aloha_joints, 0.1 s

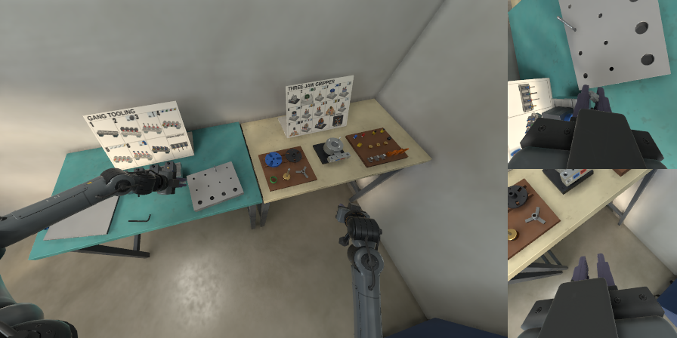R joints -3 12 -3 112 -2 -72 9, 531 -294 984, 61 -11 -79, -4 -99 11, 20. L joints 25 78 -54 102 -33 -14 16, 478 434 952, 49 -15 -86, -87 -18 -46, 15. Torso joints 558. Base. Head 15 60. Camera 225 17 1675, 49 13 -86, 26 -97 0
[0.439, 1.353, -0.938, 1.778, -0.572, -0.238, 0.275, 0.16, -0.050, 0.202, -0.052, 1.951, -0.032, -1.248, 0.166, 0.22, 0.558, 0.000, 0.000, 0.000, 0.260, 1.039]

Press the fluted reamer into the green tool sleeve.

[0.382, 1.408, -0.975, 1.855, -0.425, -0.343, 0.105, 0.00, -0.049, 0.204, -0.055, 1.950, -0.030, -1.248, 0.166, 0.22, 0.558, 0.000, 0.000, 0.000, 0.259, 1.039]
